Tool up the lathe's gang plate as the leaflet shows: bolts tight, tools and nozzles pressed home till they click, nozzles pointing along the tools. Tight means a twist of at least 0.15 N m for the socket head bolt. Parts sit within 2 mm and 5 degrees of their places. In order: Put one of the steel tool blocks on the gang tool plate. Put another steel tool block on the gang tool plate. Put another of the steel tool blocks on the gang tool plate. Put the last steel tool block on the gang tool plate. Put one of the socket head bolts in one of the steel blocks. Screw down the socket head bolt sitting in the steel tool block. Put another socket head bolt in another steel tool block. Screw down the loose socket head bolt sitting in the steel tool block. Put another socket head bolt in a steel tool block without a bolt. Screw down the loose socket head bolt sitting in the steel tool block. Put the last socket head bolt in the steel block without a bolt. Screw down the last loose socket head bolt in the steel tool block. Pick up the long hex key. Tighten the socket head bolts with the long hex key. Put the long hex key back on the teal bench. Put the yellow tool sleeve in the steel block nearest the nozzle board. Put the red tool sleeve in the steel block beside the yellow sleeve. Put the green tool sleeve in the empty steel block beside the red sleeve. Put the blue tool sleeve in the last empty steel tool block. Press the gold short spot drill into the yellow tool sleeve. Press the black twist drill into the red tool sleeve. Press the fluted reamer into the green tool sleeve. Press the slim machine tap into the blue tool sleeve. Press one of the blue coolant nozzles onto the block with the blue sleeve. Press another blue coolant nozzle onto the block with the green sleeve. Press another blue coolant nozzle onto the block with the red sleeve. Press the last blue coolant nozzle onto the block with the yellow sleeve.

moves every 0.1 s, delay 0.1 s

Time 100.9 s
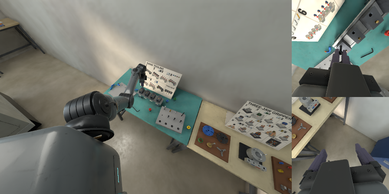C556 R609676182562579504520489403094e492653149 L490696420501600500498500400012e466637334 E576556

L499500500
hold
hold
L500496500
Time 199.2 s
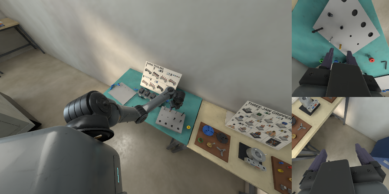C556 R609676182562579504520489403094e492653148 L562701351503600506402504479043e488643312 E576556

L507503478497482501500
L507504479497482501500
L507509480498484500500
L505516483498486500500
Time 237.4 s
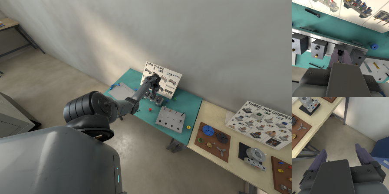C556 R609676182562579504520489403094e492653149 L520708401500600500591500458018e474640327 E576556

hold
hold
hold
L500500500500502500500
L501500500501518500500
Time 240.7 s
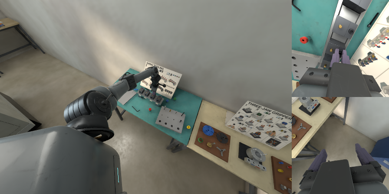C556 R609676182562579504520489403094e492653149 L520708401499600500532500595012e470614354 E576556

L501500501500500500508
hold
hold
hold
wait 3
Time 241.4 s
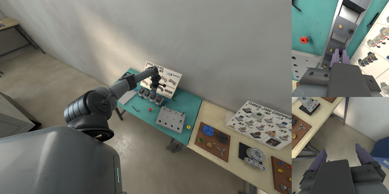C556 R608676182562579504520489403094e492653149 L520708401499600500532501595012e471614354 E576556

hold
L500500500
L500495499500500500523
L502483499500499500500e492492506
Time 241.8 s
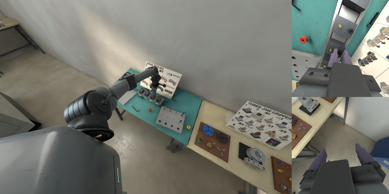C556 R609676182562579504520489403094e492653149 L520708401499600500532501595020e471614354 E576556

L510478495501494499500e493489508
L526487484501484498500e502498500
L539498473501476497500
L544503469502472497500
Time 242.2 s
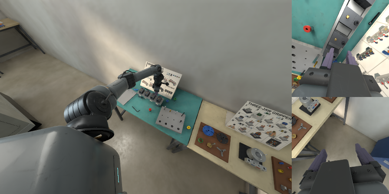C556 R608677182562579504520489403094e492653148 L528702396501600501515498599043e469612355 E576556

L539503473502473497500
L530502478501479497500
L524502481500482498500
L524502480500481498500
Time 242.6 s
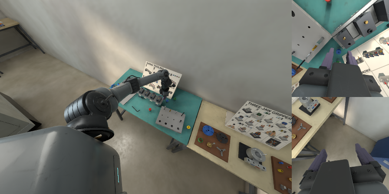C556 R609676182562579504520489403094e492653148 L544703385504600505479496598043e476617350 E576556

L527502476500480498500
L528502472500477498500
L527501472499477498500e516513482
L521501477499481498500e513512483
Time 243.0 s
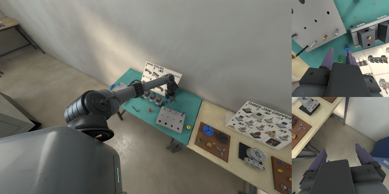C556 R609676182562579504520489403094e492653148 L556703374506600506448498585043e482621345 E576556

L518501479499482499500e512509485
L522499473499477499500
L525499467498474499500
L520499471498478499500
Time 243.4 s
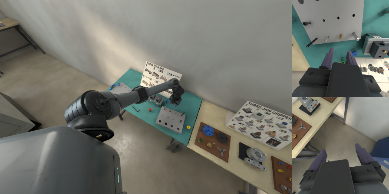C556 R609676182562579504520489403094e492653148 L566703363506600506423501563043e489626337 E576556

L515499476499481500500
L516499473498479500500
L519499466497475500500
L519499460497471501500
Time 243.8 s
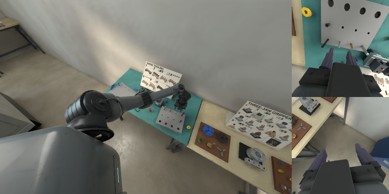C556 R609676182562579504520489403094e492653148 L573703350504600504406503534043e495628329 E576556

L518503459496470502500e517507470
L515510463496474502500
L510515472498481502500
L505517487499491501500
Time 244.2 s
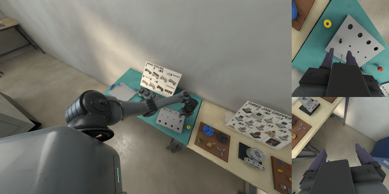C556 R609676182562579504520489403094e492653148 L581706333501600500400501493043e502631318 E576556

L502515497
L500509501
L500505500
L500502500
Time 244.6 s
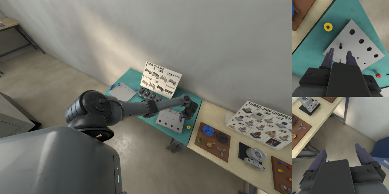C556 R609677182562579504520489403094e492653148 L582711331500600499401500488043e504631316 E576556

hold
hold
L499508500501499500486
L499515500
L498517499
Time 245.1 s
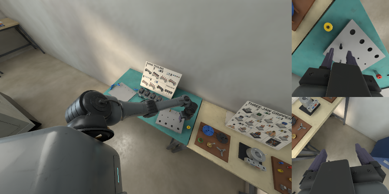C556 R609676182562579504520489403094e492653149 L581713331500600500401500488043e503631316 E576556

L500516500
L500515500
L500512500
L501507500
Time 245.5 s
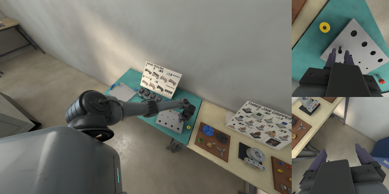C556 R609677182562579504520489403094e492653149 L581720331500600500401500488029e504631316 E576556

L501503500
hold
hold
L499500500500500500471
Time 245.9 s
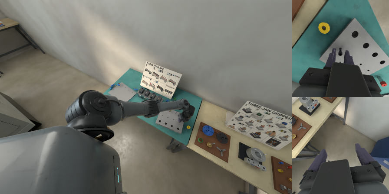C556 R609677182562579504520489403094e492653149 L581722331500600500401500488029e505630316 E576556

hold
L500500500
hold
hold
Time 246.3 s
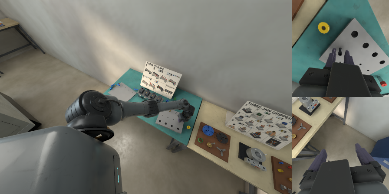C556 R609677182562579504520489403094e492653149 L581722331500600500401500488026e505630316 E576556

hold
hold
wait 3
L500487500
L500474500500499500500
